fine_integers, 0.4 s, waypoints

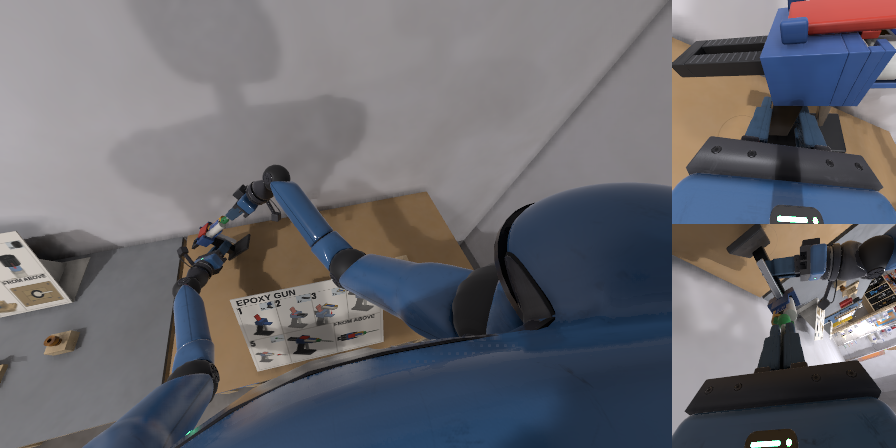R 657 99 281, 23 73 -65, -83 50 26, 8. L 683 193 99, 80 -44 -40, -27 -87 42, 34. Base. Camera 98 -27 903, 52 -22 -82, -39 -92 0
65698,9868,28146,-10648,21714,8051,759,68332,19349,9934,22661,-329,13162,3430,0,0,0

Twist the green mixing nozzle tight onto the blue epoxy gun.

65640,9886,28150,-8078,23229,9137,498,68271,19308,10111,22667,-365,13234,116,0,0,2
